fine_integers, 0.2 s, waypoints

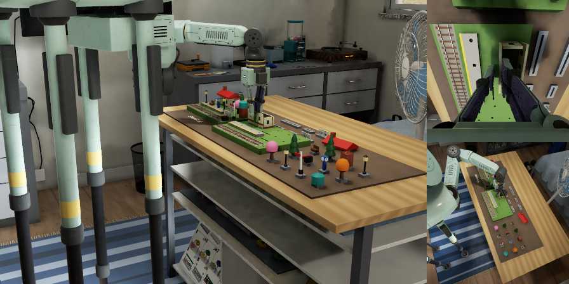R 623 -44 78, 0 0 -100, 95 -30 0, 11. Base. Camera -673 -1133 478, 68 67 -29, 70 -71 0
62322,-4371,7836,25311,18601,23,1110,0,0,0

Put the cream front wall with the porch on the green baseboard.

62288,-4465,7336,25229,18712,25,2,-1,16,0
